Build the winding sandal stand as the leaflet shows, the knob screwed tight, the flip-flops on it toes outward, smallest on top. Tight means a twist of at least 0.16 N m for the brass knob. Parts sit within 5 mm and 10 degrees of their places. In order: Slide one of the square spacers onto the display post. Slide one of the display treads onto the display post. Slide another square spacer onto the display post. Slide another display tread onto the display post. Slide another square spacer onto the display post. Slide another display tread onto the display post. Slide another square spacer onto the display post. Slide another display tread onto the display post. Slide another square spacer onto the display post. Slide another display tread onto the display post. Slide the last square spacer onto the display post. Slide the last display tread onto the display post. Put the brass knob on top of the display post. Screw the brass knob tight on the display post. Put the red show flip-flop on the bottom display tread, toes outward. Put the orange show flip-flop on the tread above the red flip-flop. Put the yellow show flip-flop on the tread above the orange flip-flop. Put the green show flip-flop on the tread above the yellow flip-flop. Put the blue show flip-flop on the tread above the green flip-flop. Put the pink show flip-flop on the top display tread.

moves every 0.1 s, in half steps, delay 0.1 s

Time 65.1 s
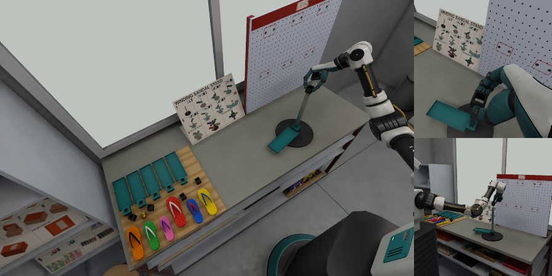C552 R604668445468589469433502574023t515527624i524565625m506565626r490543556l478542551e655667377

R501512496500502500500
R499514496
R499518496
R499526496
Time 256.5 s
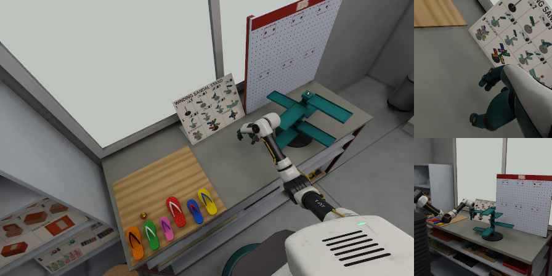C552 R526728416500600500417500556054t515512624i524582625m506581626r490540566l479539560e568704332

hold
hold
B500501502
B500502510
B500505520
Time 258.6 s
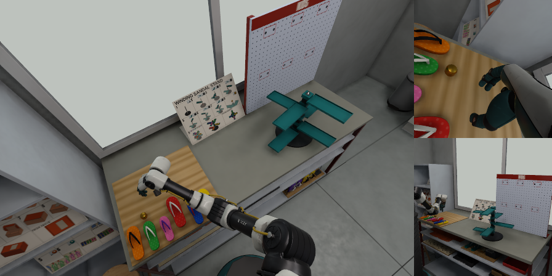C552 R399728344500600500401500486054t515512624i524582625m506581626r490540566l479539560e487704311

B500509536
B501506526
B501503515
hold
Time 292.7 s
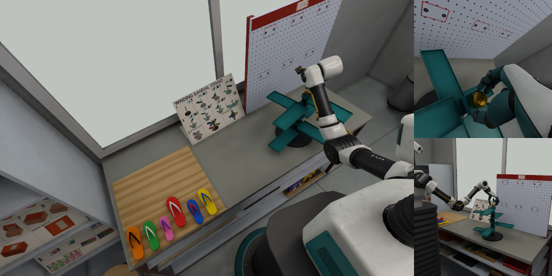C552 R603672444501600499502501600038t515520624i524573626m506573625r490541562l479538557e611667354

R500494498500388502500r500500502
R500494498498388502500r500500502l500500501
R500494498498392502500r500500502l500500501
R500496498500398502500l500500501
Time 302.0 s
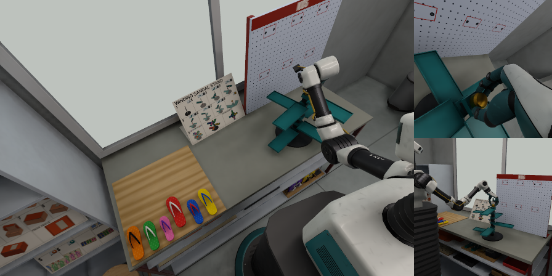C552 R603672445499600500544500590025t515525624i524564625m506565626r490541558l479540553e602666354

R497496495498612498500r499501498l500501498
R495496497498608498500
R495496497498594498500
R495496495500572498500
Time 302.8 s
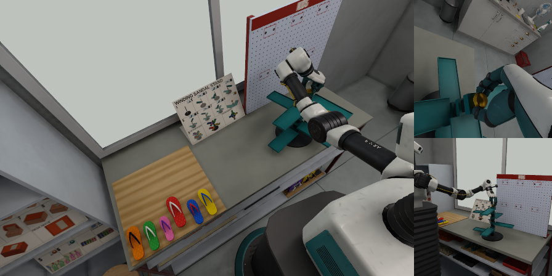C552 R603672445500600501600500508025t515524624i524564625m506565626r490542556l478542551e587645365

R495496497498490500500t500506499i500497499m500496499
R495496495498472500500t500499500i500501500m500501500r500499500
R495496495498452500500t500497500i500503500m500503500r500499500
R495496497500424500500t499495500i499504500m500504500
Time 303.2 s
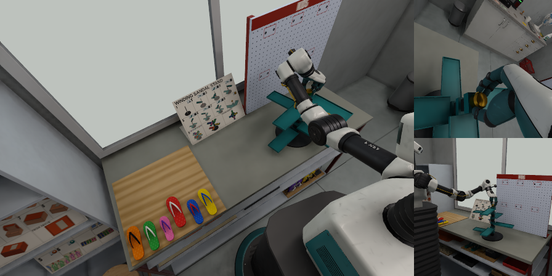C552 R603672445500600500598500522028t515524624i524566626m506567626r490542556l478542551e588648364

R495498497500402500500t499494500i500507500m500508499r500499502l500499503
R499498496500394500500t500498500i500507500m500507499r500499506
R499496496500390500500i500504500m500505499r500499505l501498506
R502496498500388500500t501502500m500501500l500499504
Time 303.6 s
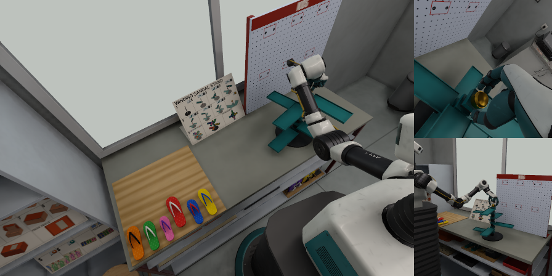C552 R602672445500600499560500580040t514519624i524574626m506575625r490540560l478541554e594662357

R500496498500388502500i500499500m500498500r500501504l500500503
R500496498500388502500r500500504l500500502
R499496496500388502500r500501503
R499496496500388502500r500500502l501500501
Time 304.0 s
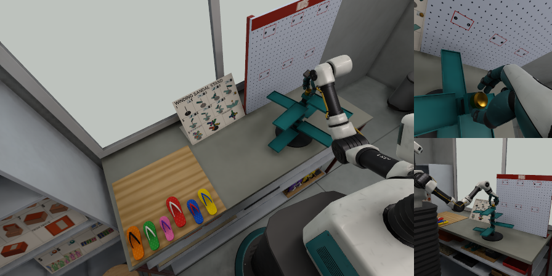C552 R603672444501600500472501596038t515520624i524573626m506573625r490540565l478540558e616666355

R499494496498386502500l501500501
R500494498498392502500
R498494498500396502500
R498496498500412502500
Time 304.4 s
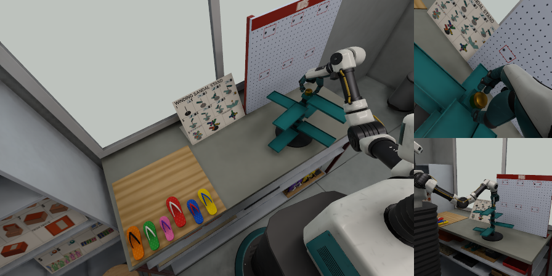C552 R603672444501600500411501546038t515520624i524573626m506573625r490541566l479540559e623653363

R499494496500428502500
R499494496500438500500
R499494496500458500500
R497494495500480500500
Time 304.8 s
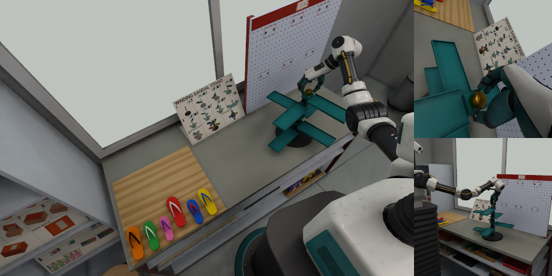C552 R603672445500600500400500505038t515520624i524573626m506573625r490541566l479540559e618641369

hold
hold
hold
hold
hold
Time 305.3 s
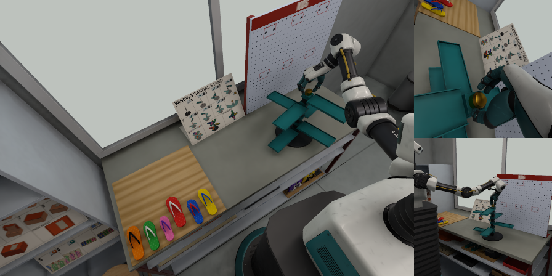C552 R603672444500600500400500500038t515520624i524573626m506573625r490541566l479540559e617637371

R501496494
hold
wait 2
Rt500504500i500494500m500495500
hold
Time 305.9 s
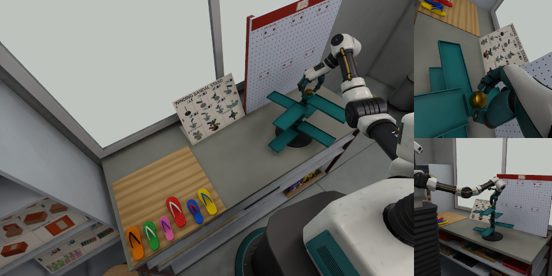C552 R603672444500600500400500500038t515520624i524573626m506573625r490541566l479540559e617637371

Rt500504500i500494500m500495500
Rt500504500i500494500m500495500
R499496494500506500500t500499500i500499499m500495500
R499496496500526500500t500501500i500497499m500499500
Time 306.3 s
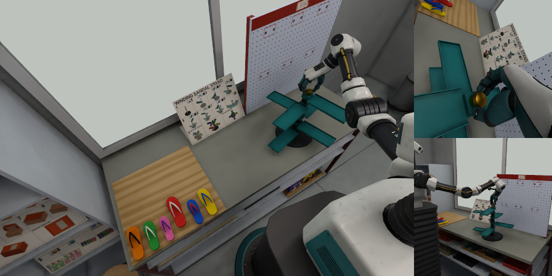C552 R603672444500600500400500500029t515524624i524568626m506568625r490541566l479540559e617637370

R499498496500546500500t501509498i499495498m500498498r500500499l500500499
R501498494500564500500t501516496i499492498m500495497r500500497l500500497
R499496494500580500500t502518495i499491498m500493497
R499496496500594500500r500500497
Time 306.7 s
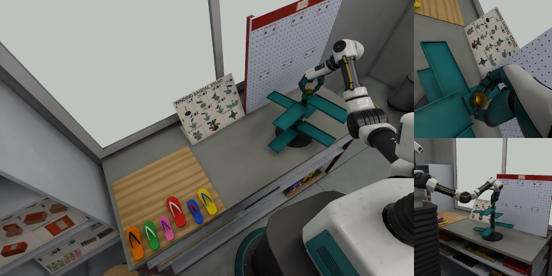C552 R603672444500600500405500530026t514525624i524566625m506566625r490541565l479540558e622649365

R497496497500602500500i498490498m500492498r500500497l501501498
R495496495500610500500t505515496l501501498
R495496497500612500500r500500497l501501498
R495498497500612498500l500500498
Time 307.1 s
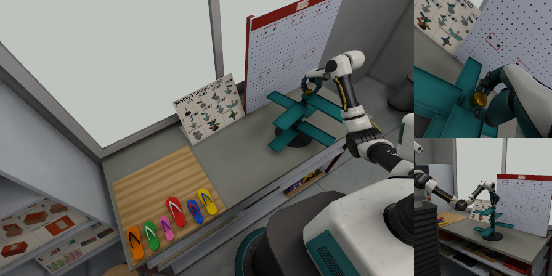C552 R603672444500600500450500587025t513527624i524566626m506566625r490540561l479540555e621663356

R497498495500612498500r500501497l500500498
R495496495500614498500
R495498497498614498500t505515496i498489497r500501498l500501498
R498498498498612498500
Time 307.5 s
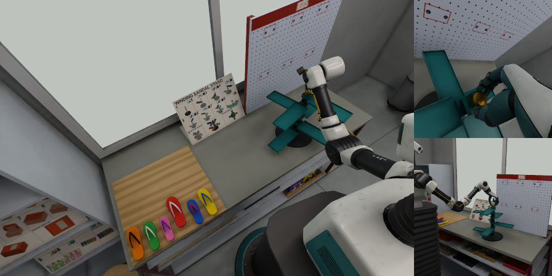C552 R603672444499600500540500592025t514526624i524566626m506566625r490541558l479541552e599665355

R495498497498612498500
R495498497498608498500t505516496m499494497r499501499
R495496497498596498500
R495496497498578498500
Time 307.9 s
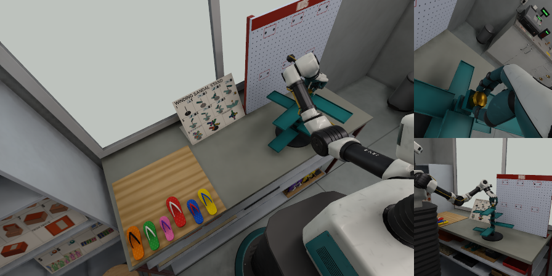C552 R603672444499600501594501535025t515526624i524566626m506565625r490542557l478542551e589651362

R497496497498544498500
R497496497498516500500
hold
hold
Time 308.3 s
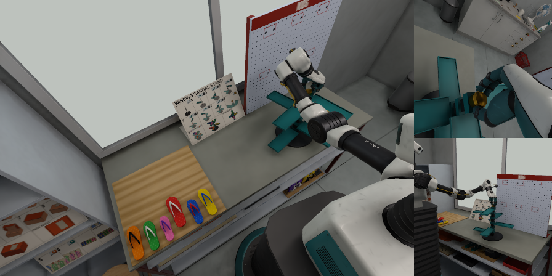C552 R603672444500600500600500508025t514526624i524566626m505565624r490542556l478542551e587645365

R497496497500496500500t504511498i499493498m500496499
R495496497500490500500t501503500i500498500m500499500
R495496497500474500500t500499500i500501500m500501500
R498496498500452500500t499497500i500503500m500503500
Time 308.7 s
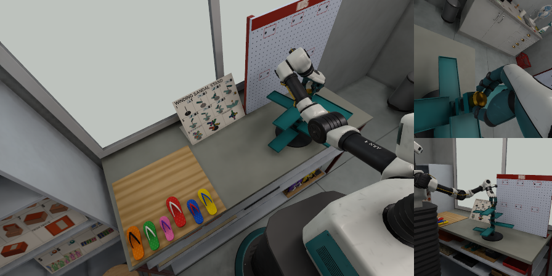C552 R603672444500600500599500513026t515525624i524567626m505566625r490542556l478542551e588648364

R498498498500424500500t500494500i500506500m500505500
R497498497500402500500i500506499m501506500r500499504l501498503
R499498496500392500500t500498500i500504499m501505500l501498506
R501496496500390500500i500501499m501502500r501498504
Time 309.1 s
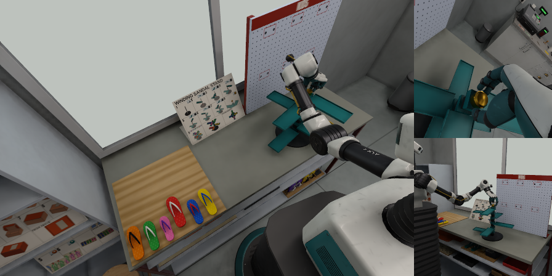C552 R602672445500600500575501566038t515520624i524574626m506572625r490541558l479540553e594662356

R501496496500388500500i500499500r500499505l500500502
R499496496500388500500r500499505l500500502
R498496498500388500500r500501503
R498496498500388502500r500500502l500499502
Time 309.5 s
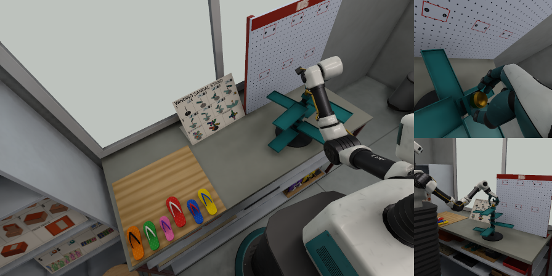C552 R603672444501600499512501599038t515521624i524573625m506573625r490540564l479540557e607667354

R499498496498386502500r500500501l500500502
R499498494498388502500
R499496496498392502500
R500494498498396502500
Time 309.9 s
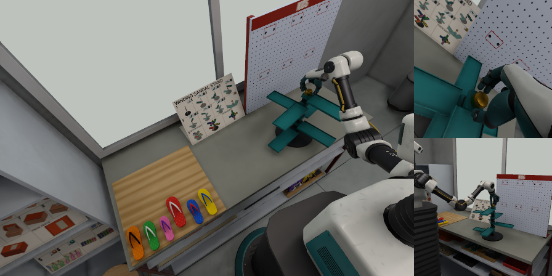C552 R603673444502600500428501569038t515521624i524573625m506573625r490540566l478539559e623658360

R500494498500410502500
R499496496500428502500
R499496496500440502500
R499494494500458500500
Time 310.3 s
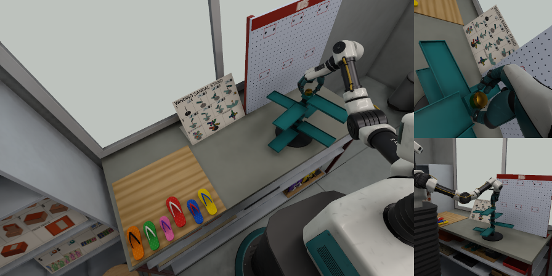C552 R603673444500600500401500515038t515521624i524573625m506573625r490540566l478539560e619642369

R499494494500480500500
hold
hold
Ri500499500m500499500
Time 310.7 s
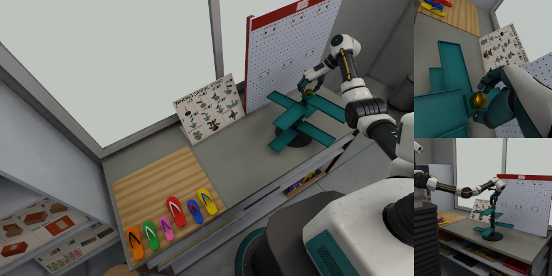C552 R603672444500600500400500501038t515521624i524573625m506573625r490540566l478539560e617637370

Rt500504500i500495500m500495500
hold
Rt500504500i500495500m500495500
Rt500499500i500495500m500495500
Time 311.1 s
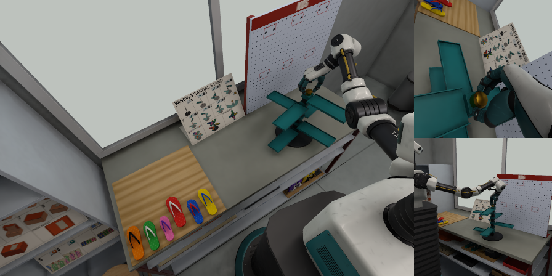C552 R603672444500600500400500501031t515523624i524569625m506569625r490540566l478539560e617637370

Ri500495500m500495500
Rt500501500i499500500m499500500
Rt501509499i499498499m500499499r500500499l501500499
Rt502516497i499496499m500496498r500500497l501500497
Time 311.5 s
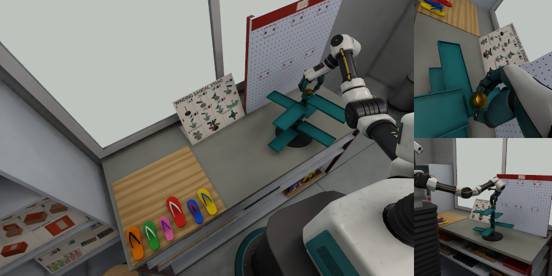C552 R603672444500600500400500501029t515522624i524566626m506566625r490540566l478539560e617638370

Rt502518495i499493498m500493497
Rt502516496i499492498r500500497l501500497
R497496497500514500500t502516496i499490497m500491497r500500497l501500498
R497496497500538500500l500500498
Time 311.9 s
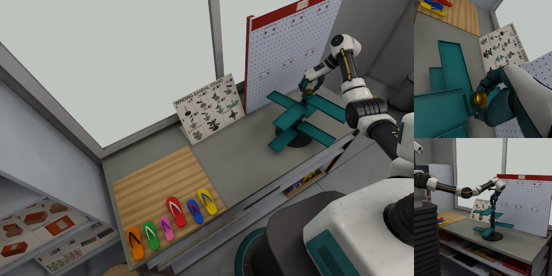C552 R603672444500600500400500502025t515525624i524566625m506566625r490540562l479540556e617637370

R499496494502554500500t502517496i499491498r500500497l500500498
R499496494500572500500l500500498
R499496496500588500500r500501497l500501498
R497496497500600500500
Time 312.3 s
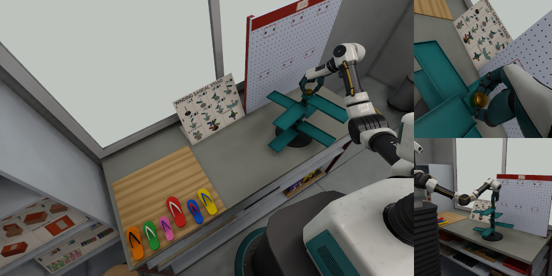C552 R603672444500600500411500545025t513525624i524566625m507566625r490540559l479540553e623651364

R497496497500606500500
R497496497500610500500t504517496r500501499l500501498
R497496497500612500500
R497496497500612498500
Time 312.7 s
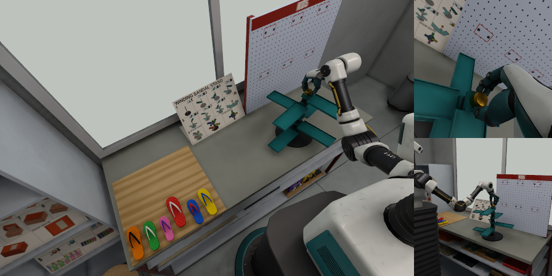C552 R603672444499600500479500598025t514525624i524566626m507566625r490541557l478541551e615667354

R497496497500614498500r499501499
R495496497498614498500
R495496497498612498500
R497496497498612498500
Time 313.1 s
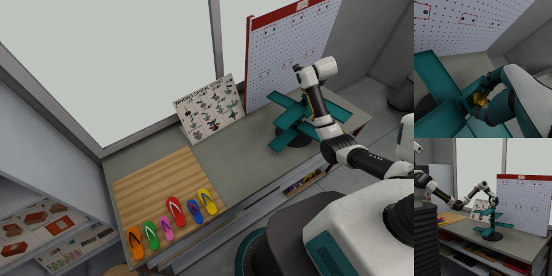C552 R603672444499600500558501581025t514525624i524566626m507566625r490542556l478541551e597664355

R497496497500612498500
R497496497499604496500
R497496497498588498500
R497496497498562498500
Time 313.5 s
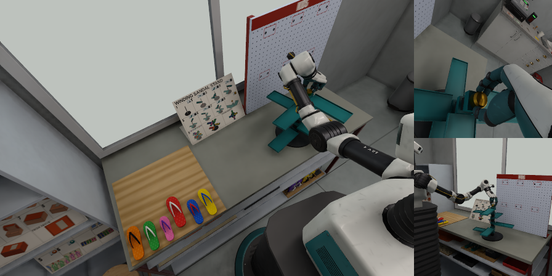C552 R603672444500600501596500528025t514525624i524566626m507566625r490542556l478541551e589654361

Rt505517495r500501499
R497496497498506500500
hold
Rt504516496m499492497
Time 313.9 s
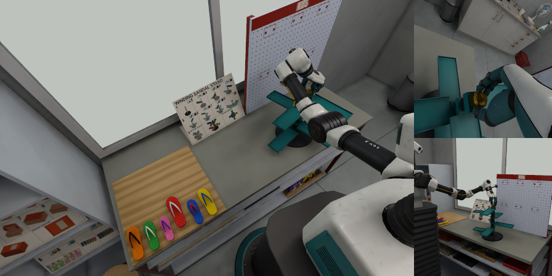C552 R603672444500600500600500508025t515526624i524566626m507566625r490543556l478541551e587645365

Rt502508499i499496499m499496499
R497494497500496500500t499500500i500501500m500501500
R497494497500482500500t500498500i500502500m501503500
R497496497500464500500t500496500i500504500m501504500
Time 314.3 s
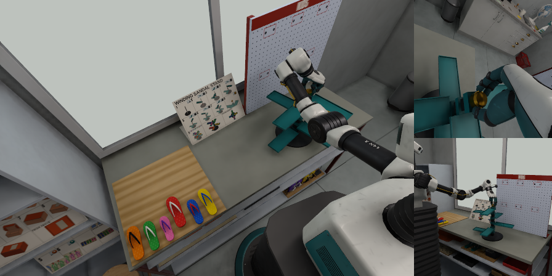C552 R603672445500600500599500514029t514524624i524568626m506568625r490543556l478541551e587647364

R499496496500440500500t500494500i500507500m500506500r500498502l500499502
R499498496500416500500t500497500m500506500r500499503l500499503
R500496498500402500500i500503500r500500505l501498506
R500496498500398500500i499500500m500501500r500499506l500500504
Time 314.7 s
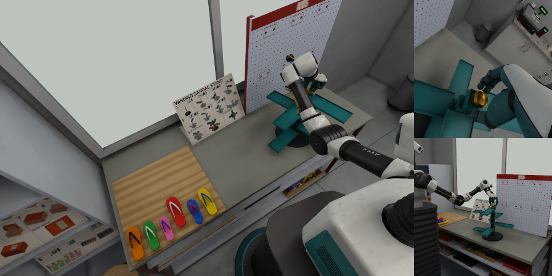C552 R602672444500600499582501558039t514520624i524574626m507574625r490541558l478540553e590657359

R502496498502398500500m500499500r500499503l500500502
R499498496502396500500r500500502l500500502
R499496496500402500500t501500500i500499500r500500502
R499496496500412502500r500499503
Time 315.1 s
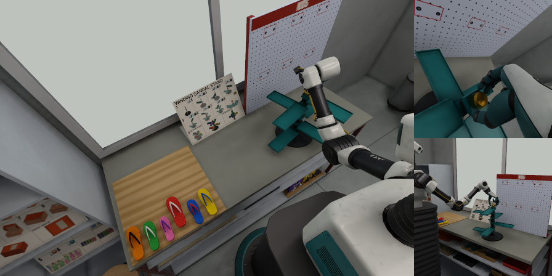C552 R603672444501600500520500598039t514520624i523574626m507574625r490541563l478540557e603667354

R498496498500438502500r500500502l501500502
R497496497498472500500r500500502
hold
R497496497500500502500
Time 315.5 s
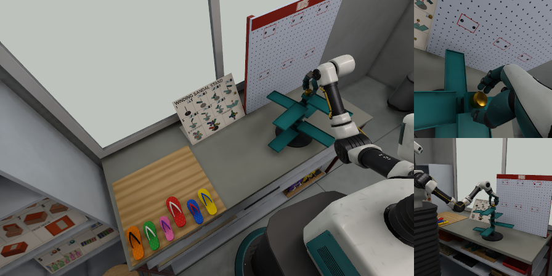C552 R603672444501600499483501599038t515520624i523573626m507574625r490540566l479540559e613667354

hold
Rt500501500i500497500m500499500l500499500
Rt500505500i500494500m500495500
Ri500494500
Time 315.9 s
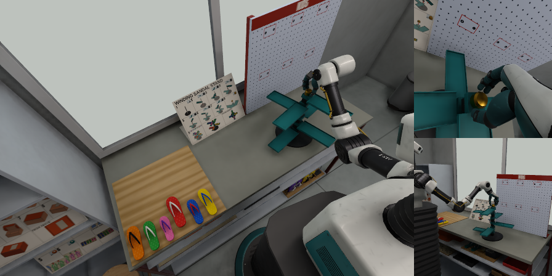C552 R603672444500600500483500599035t515522624i523570626m507572625r490540566l479539559e614667354

Rt500504500i500493500m500495500
Rt500501500i500493500m500495500
Rt500499500i500498499m500495500
Rt500505499i500495498m500498499
Rt501514497i499492498m499496498r500500497l500501498
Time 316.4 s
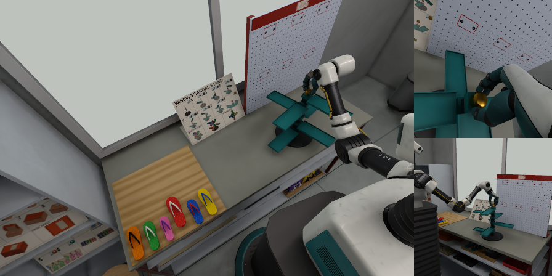C552 R603672444500600500483500599029t515523625i524566626m507567626r490540566l479539559e614667354

Rt502522494i498488497m499492496l501500497
R499496496500518500500t501516496i498490497m500494497r500500497l501501497
R499498496500546500500m500494498r500500497l501501498
R500498498500574498500r500500497l501501498
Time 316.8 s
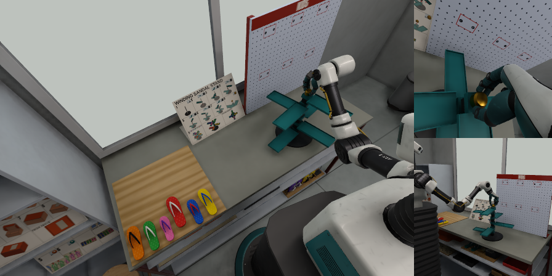C552 R603672444499600500493500600025t514526624i524566626m506567625r490540563l479540556e610668354

R500498498500592498500t503514496r500500497l500500498
R499496496500600498500t504516496i499489497m500493498r500500497l500500498
R499496496500602498500t504519495i498488497m500492497l500500498
R499496496500602500500t504521494i498487496m500491496r500501497l500501498
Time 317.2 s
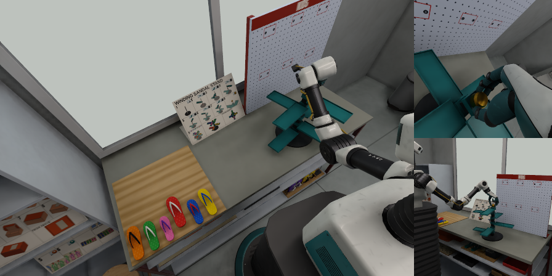C552 R603672444499600500557501582025t514526624i525566626m506567625r490540559l479540554e595663356

R499496496500602500500m499491497l500501498
R499496496500592498500t504517496i498489497m499493498
R499496496500580498500t504520494i498488496m499492497r500501499l500501499
R499496494500556500500t504515496i498490497m500495498
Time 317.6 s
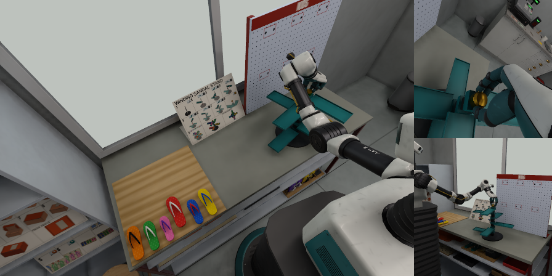C552 R603672445500600500594500533025t514526624i524565626m506566625r490541557l478541552e589653361

R499496494500526500500r499501499
Rm500494498r499501499
Rt505518496i497489497m500493498
Rt505519495i497488497m500492497
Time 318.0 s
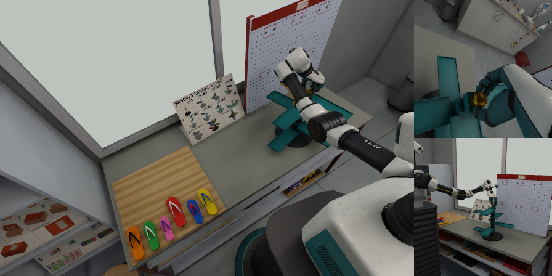C552 R603672445500600500600500508025t514526624i525565626m506566625r490542556l478542551e587645365

R499496496500498500500t502509498i499494499m500496499
R499496496500494500500t500499500i501500500m500501500
R499496496500480500500t500497500i500502500m500503500
R499496496500462500500t500496500i500504500m500504500
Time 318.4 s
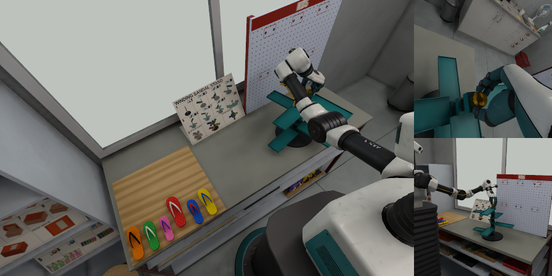C552 R603672445500600500600500510026t514525624i525566626m506567625r490542556l478542551e587646365

R499496496500436502500t500495500i499508499m500506500r500498502l500499502
R498498498500412502500t500497500m500504500r500499504l501498503
R500496498500404500500i499503499l501498506
R499496496502408500500t501500500r500499506l500499503
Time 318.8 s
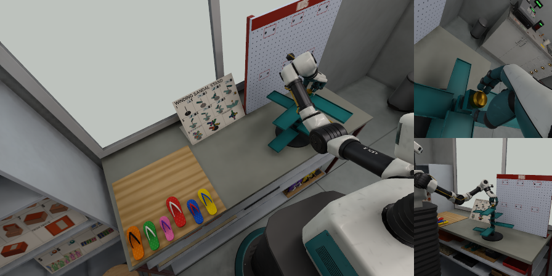C552 R603672444499600499586501552038t514520624i524574625m506573625r490541558l478541553e591658359

R499496496502430500500i500499500
R497496497500466500500r500499505l500500502
R498494498500490500500r500500502
Rr500500502
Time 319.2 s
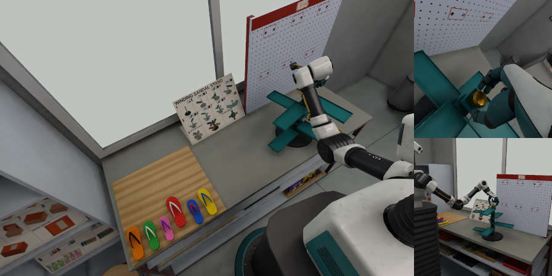C552 R603672444500600499550501586038t515520624i524574625m506573625r490540565l478540557e598665355

Rl501500502
hold
hold
R501498496
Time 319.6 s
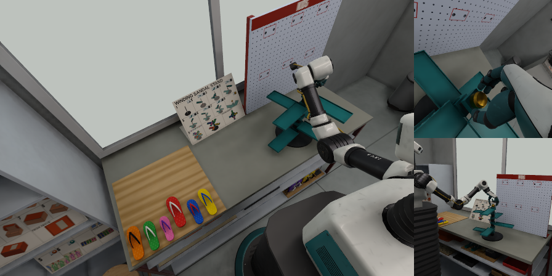C552 R603672444500600500550501586038t515520624i524574625m506573625r490540566l479540559e598665355

hold
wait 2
Rt500505500i500496500m500495500
hold
R500496498i500496500m500495500
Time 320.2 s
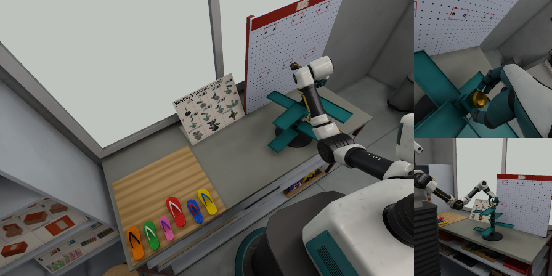C552 R603672444500600500551501586036t515521624i524573625m506572625r490540566l479540559e598665355

Rt500504500i500496500m500495500
Rt500501500i500496500m500495500
Rt500499500i500496500m500499500
R497496497500516500500t500504499i499499500m500498499
